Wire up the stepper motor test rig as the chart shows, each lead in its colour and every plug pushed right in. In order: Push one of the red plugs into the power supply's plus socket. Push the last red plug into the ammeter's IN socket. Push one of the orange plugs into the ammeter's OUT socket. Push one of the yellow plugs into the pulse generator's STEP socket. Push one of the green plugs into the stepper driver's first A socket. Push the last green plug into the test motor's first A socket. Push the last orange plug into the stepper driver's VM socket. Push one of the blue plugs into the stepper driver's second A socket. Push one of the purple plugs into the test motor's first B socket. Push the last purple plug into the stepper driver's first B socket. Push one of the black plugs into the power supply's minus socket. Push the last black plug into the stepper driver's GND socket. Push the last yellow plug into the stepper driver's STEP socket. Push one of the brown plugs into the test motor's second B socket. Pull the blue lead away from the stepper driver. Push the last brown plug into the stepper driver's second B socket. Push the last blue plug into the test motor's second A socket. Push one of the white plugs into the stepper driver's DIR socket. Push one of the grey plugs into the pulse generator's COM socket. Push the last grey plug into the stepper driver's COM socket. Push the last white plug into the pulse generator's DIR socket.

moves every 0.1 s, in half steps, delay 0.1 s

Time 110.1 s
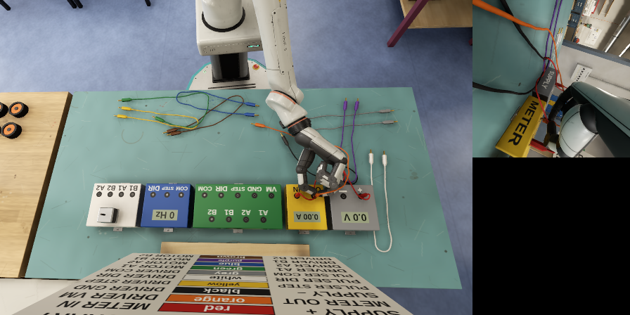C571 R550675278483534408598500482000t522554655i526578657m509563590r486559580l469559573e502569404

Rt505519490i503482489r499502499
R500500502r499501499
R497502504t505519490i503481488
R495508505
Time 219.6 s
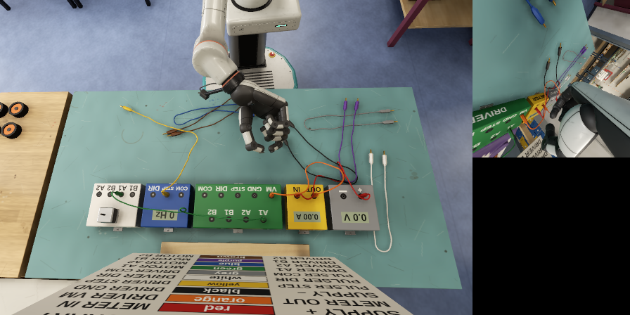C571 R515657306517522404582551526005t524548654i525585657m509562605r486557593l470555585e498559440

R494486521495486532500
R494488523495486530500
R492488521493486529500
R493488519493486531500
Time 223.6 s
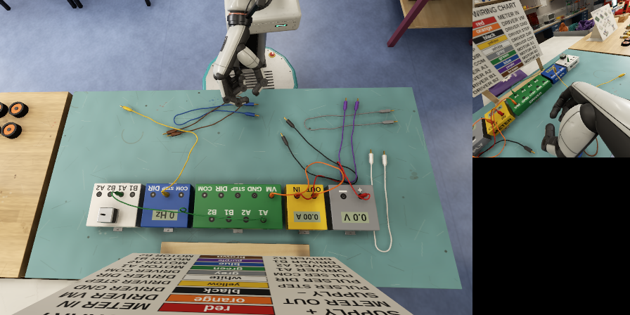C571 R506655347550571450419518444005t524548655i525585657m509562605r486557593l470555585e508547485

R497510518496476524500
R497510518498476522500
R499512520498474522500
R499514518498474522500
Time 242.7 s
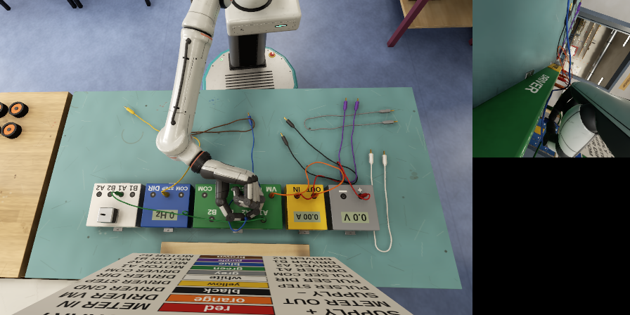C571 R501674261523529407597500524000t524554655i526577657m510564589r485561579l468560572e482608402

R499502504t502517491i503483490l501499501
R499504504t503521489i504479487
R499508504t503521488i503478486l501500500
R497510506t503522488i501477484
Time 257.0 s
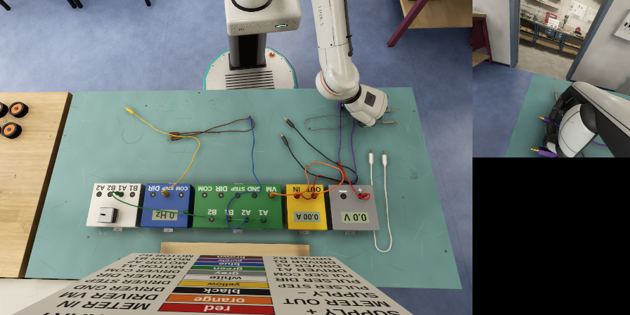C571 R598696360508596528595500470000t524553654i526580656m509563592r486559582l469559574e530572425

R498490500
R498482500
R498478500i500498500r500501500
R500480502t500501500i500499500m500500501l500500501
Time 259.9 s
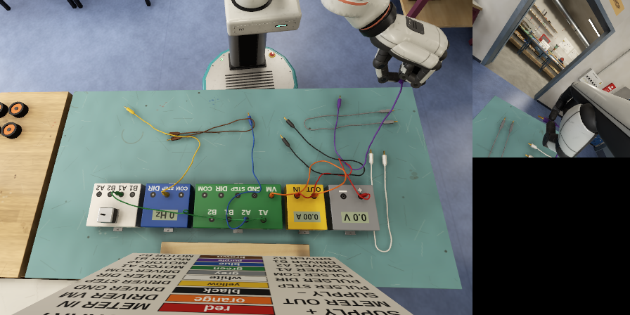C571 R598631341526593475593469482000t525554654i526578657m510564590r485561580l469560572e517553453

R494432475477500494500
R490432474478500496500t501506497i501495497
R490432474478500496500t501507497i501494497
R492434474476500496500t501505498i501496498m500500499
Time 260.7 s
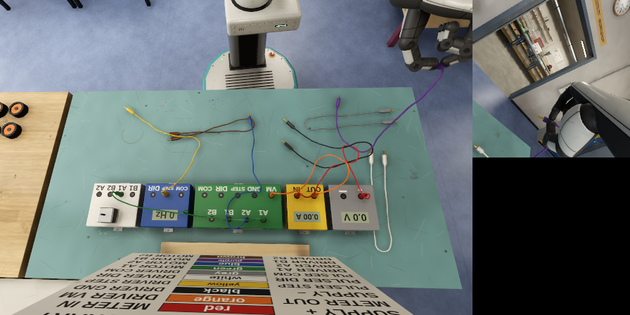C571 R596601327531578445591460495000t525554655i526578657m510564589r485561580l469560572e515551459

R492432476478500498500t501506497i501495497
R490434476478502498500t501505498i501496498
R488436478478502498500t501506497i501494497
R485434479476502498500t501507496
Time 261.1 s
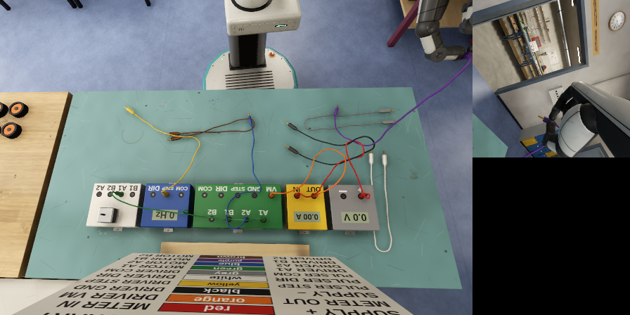C571 R594586320531567433591459500000t525554655i526578657m510564589r485561580l469560572e514551459

R485432479476502496500t500505497i500496498
R485436479478502496500t500506497i501495497
R487432480478504498500t500507497i501493497
R487430482480504499500t501508496i502492496
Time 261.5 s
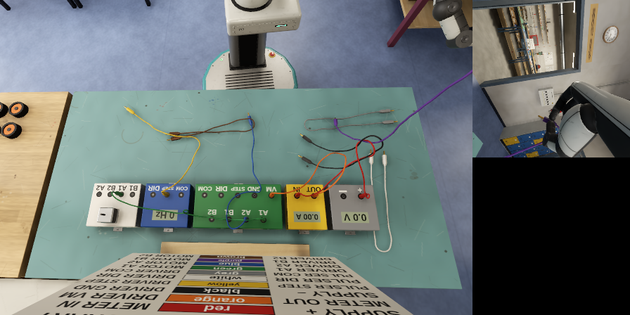C571 R591571314531555422590458506000t525554654i526578657m510564589r485561580l469560572e514550459

R485430483480504499500t501510495
R481434483480504499500i502490495
R478430486478504498500t501511494
R479428490480504499500
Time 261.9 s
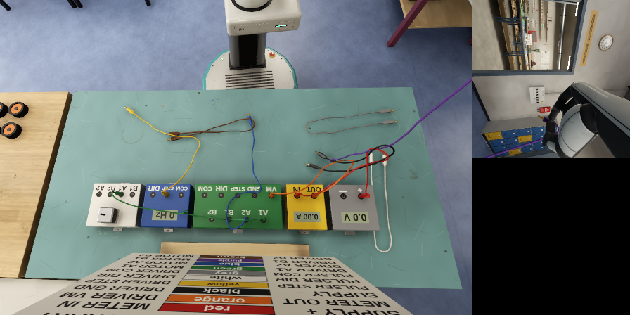C571 R587555309529542414590458510000t525554655i526578657m510564589r485561580l469560572e514551459

R483428491480504499500
R486432489480504499500
R481434493482504499500
R476434498484504499500
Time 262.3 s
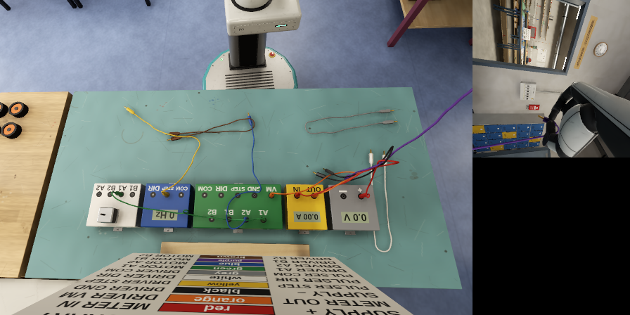C571 R584540306526530408591460513000t525554655i526578657m510564589r485561580l469560572e513551458

R479440503486504498500
R485454506488504498500
R489466506490504498500
R490474509492502499500
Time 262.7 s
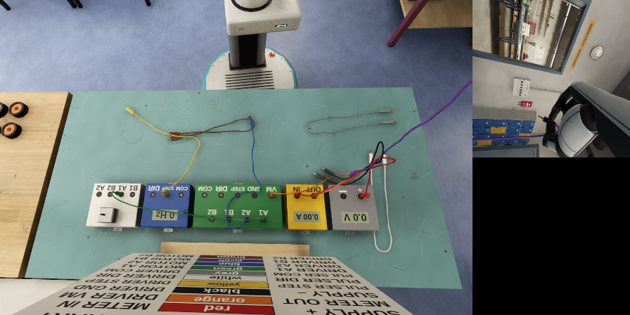C571 R581529306524522405591460514000t525554655i526578657m510564589r485561580l469560572e513550459

R495486507
R497494504
hold
hold
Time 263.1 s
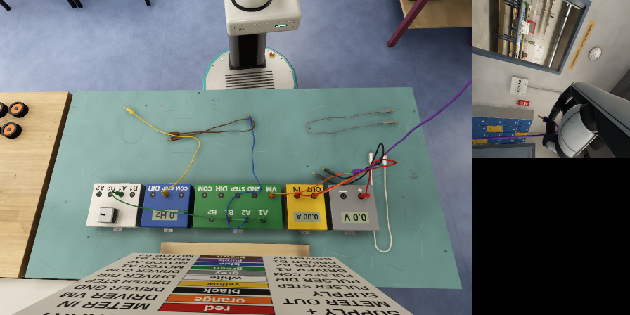C571 R580527307524520405591460514000t525554654i526578657m510564589r485561580l469560572e513550460

hold
R487500508500502500500
R472502509502504502500
R457508513502504502500
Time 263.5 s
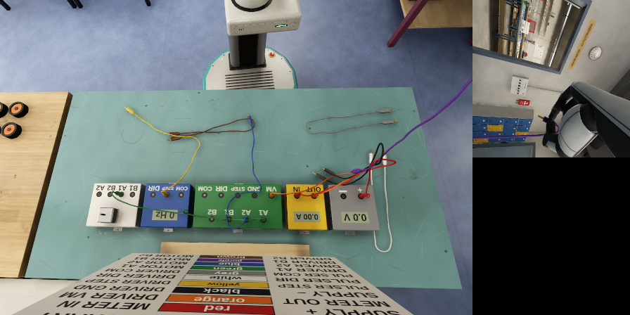C571 R577528308522521405591460513000t525554654i526578657m510564589r485561580l469560572e512550462

R449516514504506503500
R441520514504508503500
R437524516503508505500
R432528517505508505500
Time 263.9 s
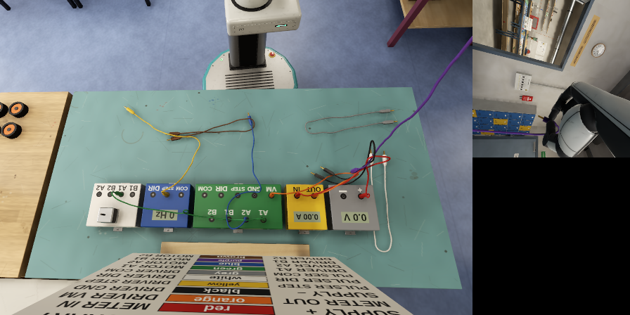C571 R565533310517523404592462508000t525554654i526578657m510564589r485561580l469560572e510548469

R430528519507508505500
R432530521505510505500
R434532519505510505500
R436532520507508505500
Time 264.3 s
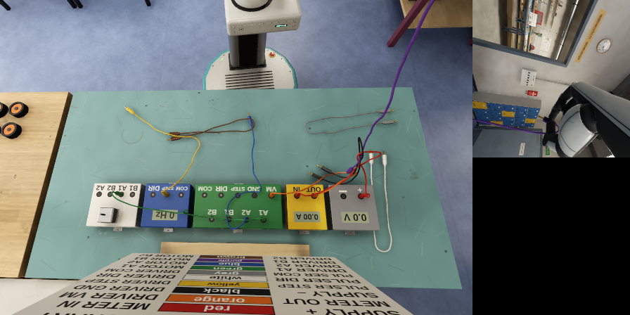C571 R550540314511526404594465501000t525554654i526578657m510564589r485561580l469560572e508547477

R436532518507508505500
R435532515505510505500
R435532515505508505500
R432534517508508503500
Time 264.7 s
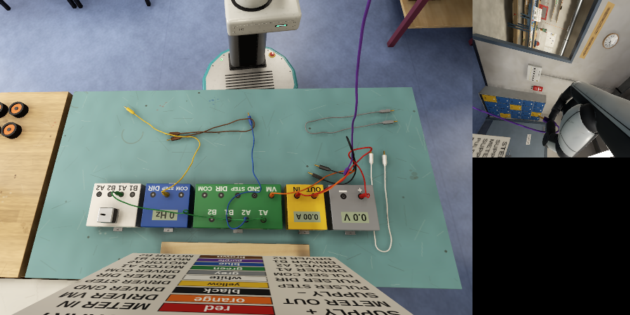C571 R535547318505529405594468495000t525554654i526578657m510564589r485561580l469560572e508547482

R432536519508510503500
R434536519505510505500
R434534519505508505500
R436534518507508505500
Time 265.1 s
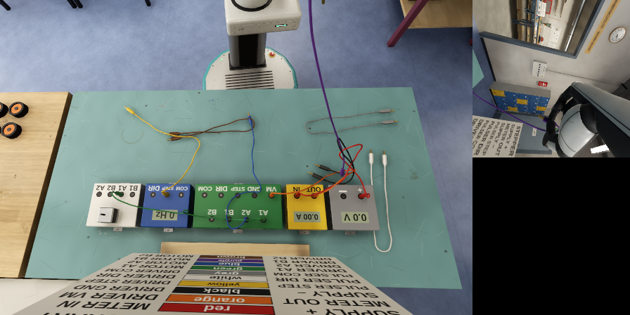C571 R520555322498533406595470488000t525554654i526578657m510564589r485561580l469560572e509547486

R438534518508508503500
R440532518506510503500
R438536518508510503500
R438536518508508503500
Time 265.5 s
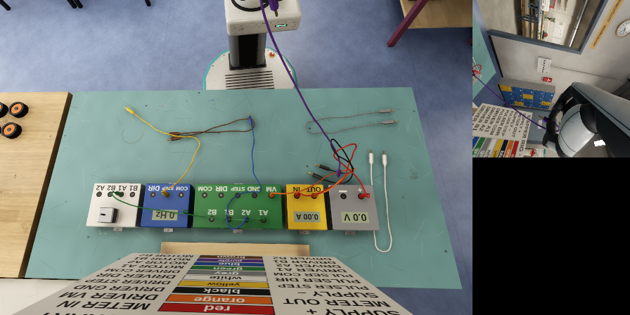C571 R507563326492537407594473481000t525554654i526578657m510564589r485561580l469560572e510548489

R436538520506508503500
R439538524506510503500
R443536525506510503500
R441534525508510503500
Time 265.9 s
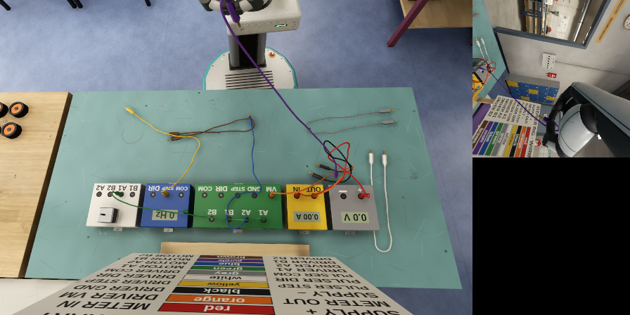C571 R493572331486539409593475475000t525554654i526578657m510564589r485561580l469560572e512548491

R439534522508510501500
R437532522506508501500
R437536522506510501500
R437536522506510501500
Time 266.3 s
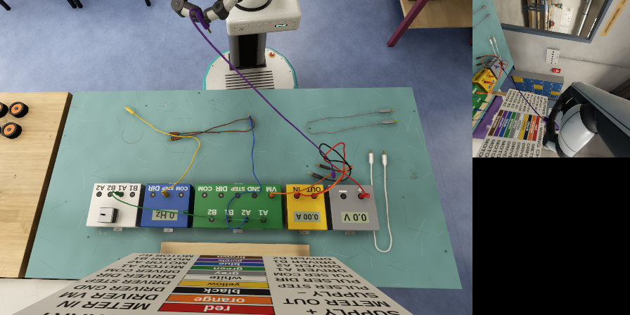C571 R479580336480543412592477468000t525554654i526578657m510564589r485561580l469560572e513548490

R437534524506510499500
R437532526506510499500
R439528526506512499500
R439528526506512499500
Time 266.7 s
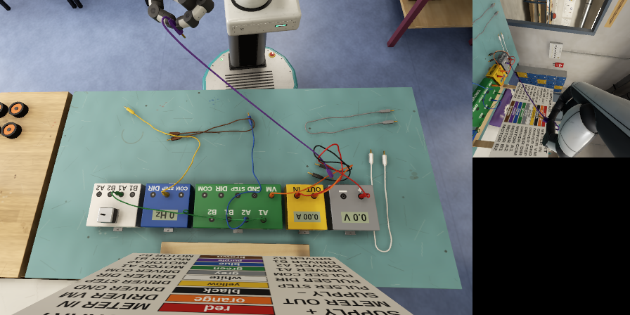C571 R465587342474546415589477461000t525554654i526578657m510564589r485561580l469560572e513548489

R436530528506510499500
R436530528506512499500
R438528530506512499500
R440526532504512499500
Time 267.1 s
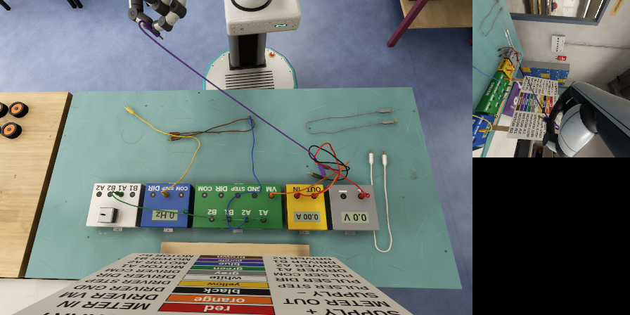C571 R451594348469550419585478453000t525554654i526578657m510564589r485561580l469560572e512547486

R441524535504512499500t501510495i501491495
R443526535505514497500t502511494i502490494
R443528537505516497500
R441526537505516497500
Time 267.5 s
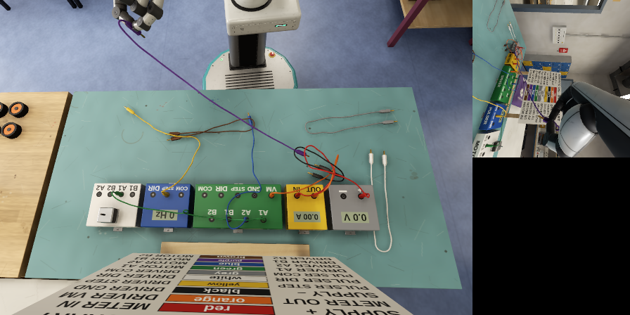C571 R437600357463553424580477445000t525554654i527578657m510564589r485561580l469560572e512547485

R439522538505516497500
R441524539505516497500
R443524539505516497500
R447520538503514496500
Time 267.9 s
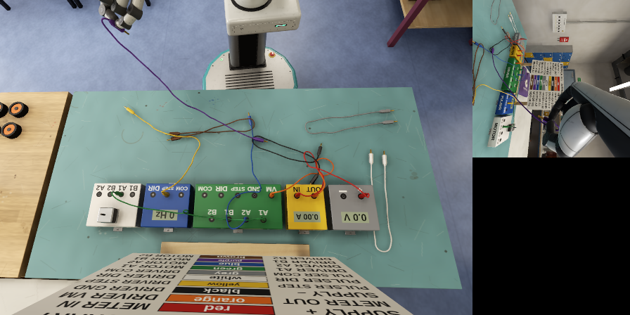C571 R423606366456556430572476435000t525554654i527578657m510564589r485561580l469560572e510547483

R451514538502514498500
R458510535502514498500
R464508531502512498500
R469508525502510500500t501509495i501492495
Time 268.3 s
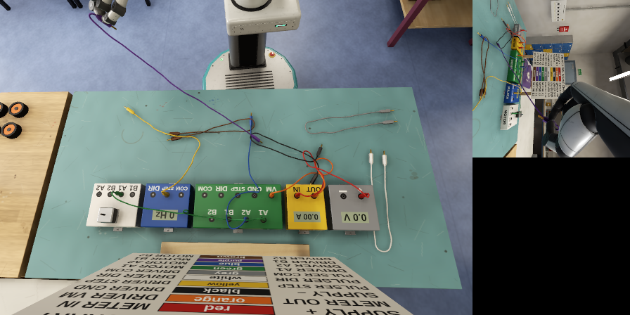C571 R413609374451558434566475429000t525554654i527578657m510564589r485561580l469560572e509547483

R472506522502508500500t501508496i501493496r500501499
R481504517502506498500t500505498i500496498
R488502512
R495500505
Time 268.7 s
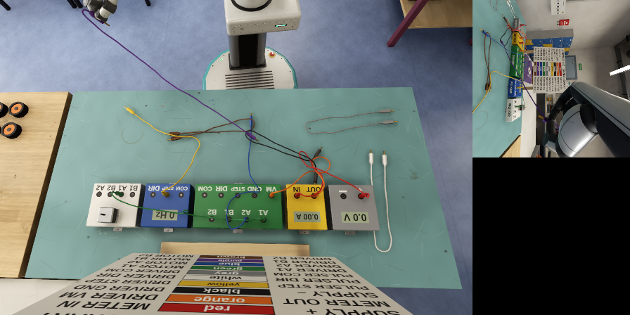C571 R408610378449559437563475426000t525554655i526578657m510564589r486561579l469560572e508547482

R500500502502502502500
hold
R502498500
hold
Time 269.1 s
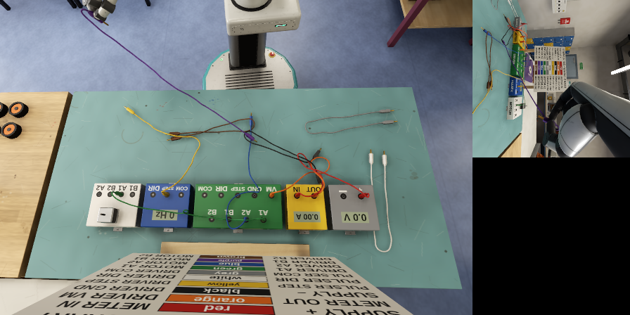C571 R408610378448559438562476425000t525554655i526578657m510564589r486561579l469560572e508547482

hold
R502500498
R504500499
hold
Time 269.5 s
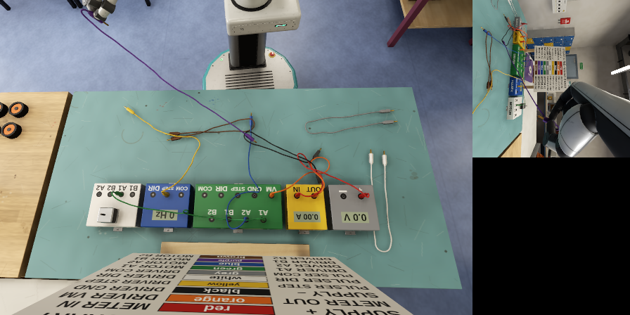C571 R408610378448559438562476425000t525554655i526578657m510564589r486561579l469560572e508547482

hold
hold
hold
R504498488498498500500
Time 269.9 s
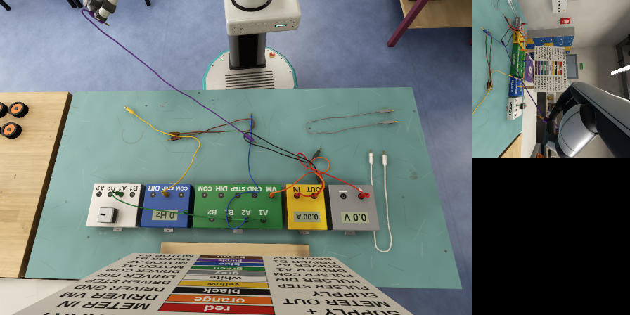C571 R408610378448559438562476425000t525554655i526578657m510564589r486561579l469560572e508547482

R509498473498494502500
R515498458497492504500
R519496446497490504500t501505497
R523496437497490506500
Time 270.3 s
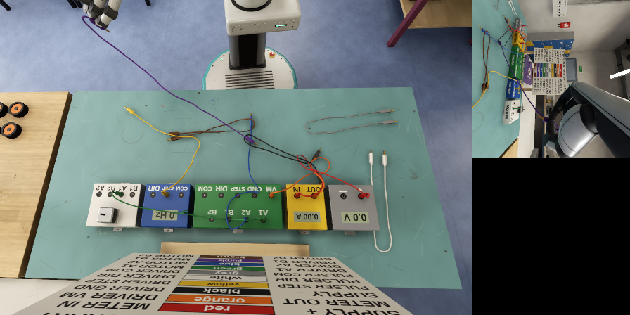C571 R411610369451557434567476430000t525554654i526578657m510564589r486561579l469560572e505547481

R520496430495488507500t501506497i501494497
R518496428492488509500t501508496i501493496
R514498427492490511500t502509496i502492496
R515498425490490511500t502510495i502491495
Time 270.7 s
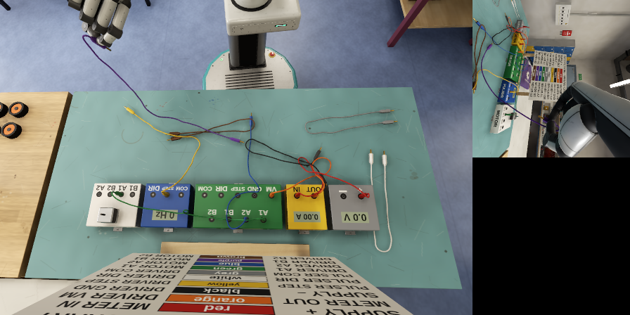C571 R415609352453551428574479436000t525554654i526578657m510564589r486561579l469560572e499548476

R511498423490492511500t502511495i502490495
R507496422490494511500
R505496422490494512500
R505496424490494512500
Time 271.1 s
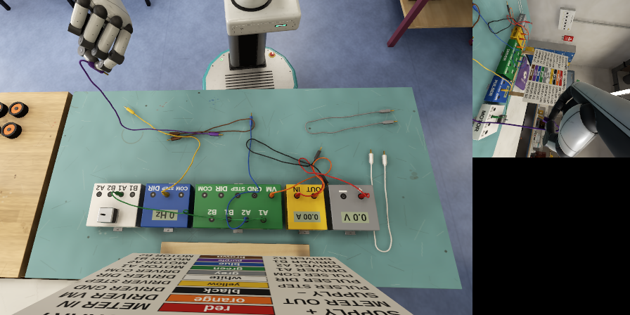C571 R417608334453543423579481441000t525555655i526578657m510564589r486561579l469560572e492550468

R502496425490496512500
R499496423490498512500
R497498422490498512500
R493500422489498514500
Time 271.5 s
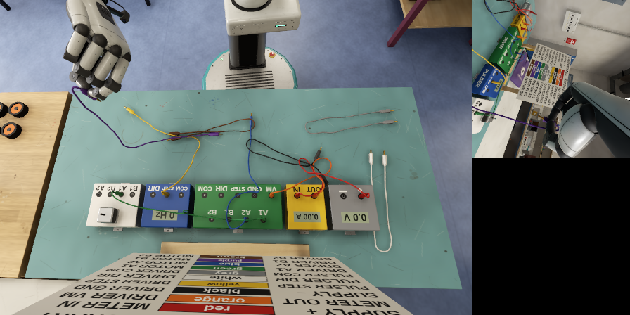C571 R416608317451534420581485444000t525555655i526578657m510564589r486561579l469560572e486553458

R489500423489500514500
R484502424489502514500
R481502430489502514500
R477500429490502512500
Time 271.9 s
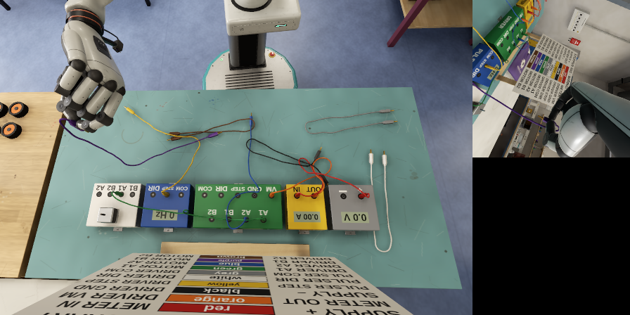C571 R412608299447524418582490444000t525555655i526578657m510564589r486562579l469560572e480560447

R476500427490502512500
R470506428489504514500
R465508431489504514500
R461508431488504512500
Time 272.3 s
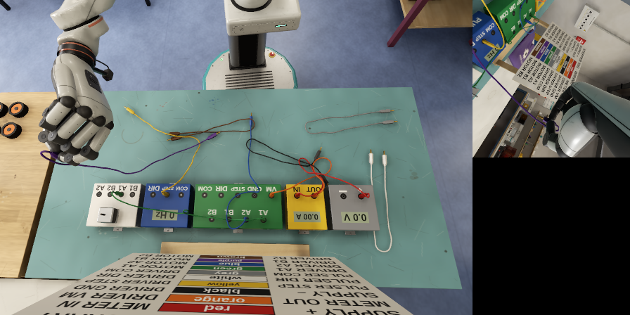C571 R405609282444513418582495443000t525555655i526578657m510564589r486562579l469560572e473570435

R458506434488506512500
R457508442488506512500
R461506453488504510500
R465506466490504509500
